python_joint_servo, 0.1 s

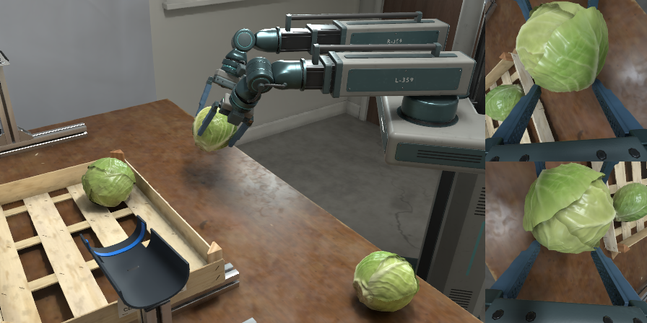R joints -19 64 72 24 -66 81, 621 120 167, 26 48 -84, 86 28 43, 80. L joints 15 3 26 22 -65 84, 585 229 166, 50 -22 -84, -85 -29 -43, 80. Torso joints 637. Camera 309 1359 752, 15 -85 -50, -98 -19 1
right.servo_j([-0.333, 0.064, 0.072, 0.414, -1.151, 1.411])
right.gripper.move(0.080)
left.servo_j([0.258, 0.003, 0.026, 0.381, -1.129, 1.469])
left.gripper.move(0.080)
torso.move(0.637)

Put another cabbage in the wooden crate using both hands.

right.servo_j([-0.357, 0.071, 0.080, 0.444, -1.153, 1.399])
left.servo_j([0.280, 0.007, 0.030, 0.417, -1.134, 1.446])
